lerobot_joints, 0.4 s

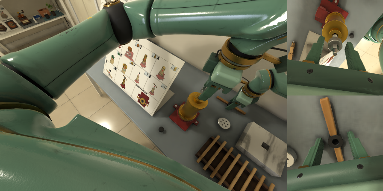R joints 84 36 -104 68 -114 78 -61, 561 -281 13, 0 0 -100, 95 -30 0, 50. L joints 93 0 -75 96 136 -133 -132, 383 -68 259, 0 0 -100, -99 10 0, 44. Torso joints 328. Base. Camera 131 28 548, 46 21 -86, 42 -91 0
{"right_j1.pos": 84.2, "right_j2.pos": 35.9, "right_j3.pos": -103.8, "right_j4.pos": 67.8, "right_j5.pos": -114.1, "right_j6.pos": 78.3, "right_j7.pos": -60.9, "right_grip.pos": 46, "left_j1.pos": 93.4, "left_j2.pos": -0.2, "left_j3.pos": -75.2, "left_j4.pos": 95.6, "left_j5.pos": 136.4, "left_j6.pos": -133.0, "left_j7.pos": -131.9, "left_grip.pos": 40, "t1.pos": 328.1, "forward.pos": 0.0, "left.pos": 0.0, "turn_left.pos": 0.0}

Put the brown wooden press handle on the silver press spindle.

{"right_j1.pos": 84.2, "right_j2.pos": 35.9, "right_j3.pos": -103.8, "right_j4.pos": 67.8, "right_j5.pos": -114.1, "right_j6.pos": 78.2, "right_j7.pos": -60.9, "right_grip.pos": 9, "left_j1.pos": 93.4, "left_j2.pos": -0.2, "left_j3.pos": -75.2, "left_j4.pos": 95.6, "left_j5.pos": 136.4, "left_j6.pos": -133.0, "left_j7.pos": -131.9, "left_grip.pos": 40, "t1.pos": 328.2, "forward.pos": 0.0, "left.pos": -0.3, "turn_left.pos": 0.0}
